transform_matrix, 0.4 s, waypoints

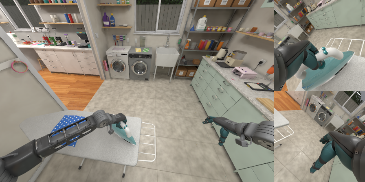R 426 -440 1170, 0 0 -100, 100 0 0, 96, tips 15 -12 123, 21 106 124, 4 106 125, -13 107 122. L 582 65 1040, -1 -1 -100, -65 76 0, 1, tips 15 -38 122, 21 -56 124, 5 -52 124, -12 -57 121. Base. Head -6 41. Camera 243 -8 1665, 75 -7 -66, -10 -100 0
right matrix: 0.001 1.000 0.001 0.426 1.000 -0.001 -0.002 -0.440 -0.002 0.001 -1.000 1.170; gripper: 0.096; thumb: 0.015 -0.012 0.123; index: 0.021 0.106 0.124; middle: 0.004 0.106 0.125; ring: -0.013 0.107 0.122
left matrix: -0.756 -0.654 -0.007 0.582 -0.654 0.756 -0.007 0.065 0.010 0.000 -1.000 1.040; gripper: 0.001; thumb: 0.015 -0.038 0.122; index: 0.021 -0.056 0.124; middle: 0.005 -0.052 0.124; ring: -0.012 -0.057 0.121
base: 0.000 0.000 0.000
head: -0.100 0.721

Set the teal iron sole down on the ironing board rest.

right matrix: 0.000 1.000 0.002 0.427 1.000 0.000 -0.001 -0.440 -0.001 0.002 -1.000 1.170
left matrix: -0.968 -0.249 -0.007 0.564 -0.249 0.968 -0.005 -0.026 0.008 -0.003 -1.000 1.044; gripper: 0.000; thumb: 0.020 -0.071 0.105; index: 0.020 -0.033 0.112; middle: 0.005 -0.045 0.120; ring: -0.011 -0.051 0.119
head: -0.102 0.721
